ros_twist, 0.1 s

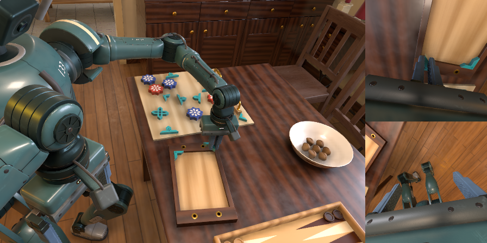R 310 -201 290, 0 0 -100, -18 -98 0, 110. L 502 221 63, -1 0 -100, -93 -36 1, 9. Base. Camera 495 -372 701, -13 72 -68, 97 25 8

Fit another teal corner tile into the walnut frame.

right_twist: {linear: {x: 0.000, y: 0.000, z: 0.000}, angular: {x: 0.00, y: 0.00, z: 0.00}}
right_gripper: {position: 0.110}
left_twist: {linear: {x: 0.025, y: -0.014, z: -0.031}, angular: {x: 0.00, y: 0.00, z: 0.00}}
left_gripper: {position: 0.006}
cmd_vel: {linear: {x: 0.000, y: 0.000}, angular: {z: 0.00}}
